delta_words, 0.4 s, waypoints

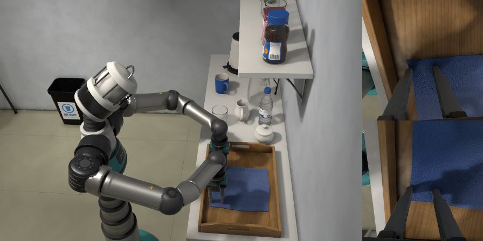R 58 1255 1017, 0 100 0, 99 0 -16, 36. L 85 1256 1202, 0 100 0, 99 0 -15, 36. Camera 1285, -4 63 77, 100 7 0

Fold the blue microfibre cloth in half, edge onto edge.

R right 1 down 5 tipaway 0 close 10 L right 2 down 6 near 1 tipaway 0 close 10
